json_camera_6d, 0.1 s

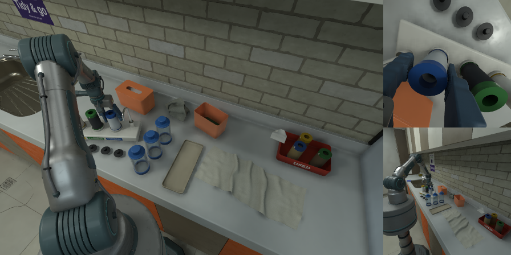R -440 -45 1062, -1 65 76, -100 3 -4, 66. Base. Camera 901, 1 -65 -76
{"arm": {"position": [-0.440, -0.045, 1.062], "rotation": [0.046, 0.762, -0.646, -0.999, 0.028, -0.038], "gripper": 0.066}, "base": [0.000, 0.000, 0.000]}

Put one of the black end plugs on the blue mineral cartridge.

{"arm": {"position": [-0.443, -0.046, 1.061], "rotation": [0.046, 0.758, -0.650, -0.999, 0.029, -0.037], "gripper": 0.068}, "base": [0.000, 0.000, 0.000]}
